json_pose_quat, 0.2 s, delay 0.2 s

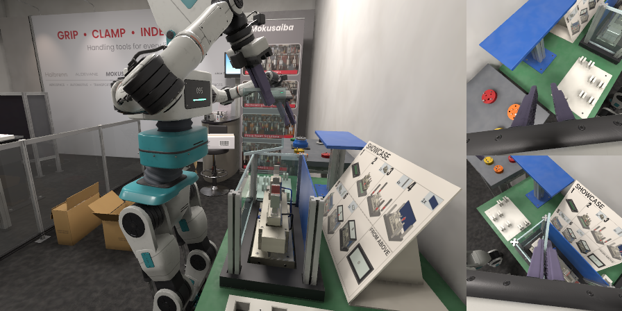R 423 -111 1196, 34 40 -85, 76 -65 0, 3. L 432 387 1076, 46 -34 -82, -60 -80 0, 29. Base. Camera 568 -836 1223, -32 91 -25, 94 33 0
{"right": {"position": [0.423, -0.111, 1.196], "rotation": [0.115, -0.873, -0.405, -0.247], "gripper": 0.003}, "left": {"position": [0.432, 0.387, 1.076], "rotation": [0.094, 0.905, -0.301, 0.286], "gripper": 0.029}, "base": [0.000, 0.000, 0.000]}

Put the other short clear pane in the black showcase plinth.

{"right": {"position": [0.456, -0.210, 1.197], "rotation": [0.077, -0.924, -0.273, -0.257], "gripper": 0.000}, "left": {"position": [0.432, 0.388, 1.075]}}
